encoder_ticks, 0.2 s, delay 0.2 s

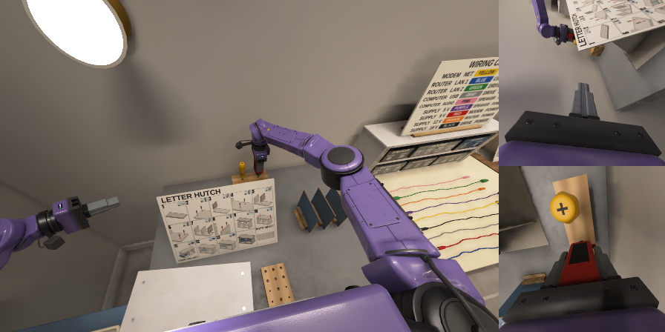R joints 90 13 68 45 79 89 -88, 655 -151 159, 0 0 -100, 100 3 0, 46. L joints 132 105 37 103 -11 -64 19, 474 369 281, 48 -82 -31, -16 27 -95, 0. Torso joints 847. Base. Head -10 48. Camera 129 -14 761, 66 -12 -74, -17 -98 0
3068,2200,2825,2561,2950,3059,1047,46,3549,3245,2472,3218,1923,1315,2262,0,847,0,0,2048,1933,2595

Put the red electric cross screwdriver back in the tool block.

3062,2196,2825,2552,2952,3059,1042,36,3550,3244,2471,3218,1923,1316,2262,0,847,0,0,2048,1934,2595
